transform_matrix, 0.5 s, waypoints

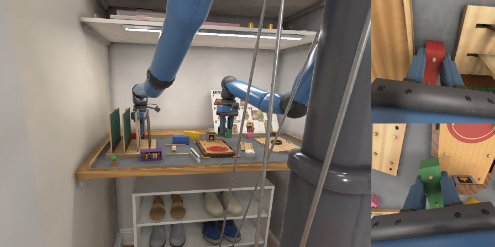R 505 -20 89, 0 0 -100, -21 98 0, 29. L 634 399 42, 0 1 -100, -99 14 0, 29. Base. Camera -384 322 328, 96 -15 -22, -15 -99 2
right matrix: -0.978 -0.210 -0.001 0.505 -0.210 0.978 0.002 -0.020 0.001 0.002 -1.000 0.089; gripper: 0.029
left matrix: -0.140 -0.990 0.003 0.634 -0.990 0.140 0.009 0.399 -0.010 -0.001 -1.000 0.042; gripper: 0.029
base: 0.000 0.000 0.000

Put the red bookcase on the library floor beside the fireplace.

right matrix: -1.000 0.008 0.001 0.490 0.008 1.000 0.000 -0.001 -0.001 0.000 -1.000 0.078; gripper: 0.024
left matrix: -0.140 -0.990 0.002 0.633 -0.990 0.140 0.009 0.399 -0.009 -0.001 -1.000 0.042; gripper: 0.024
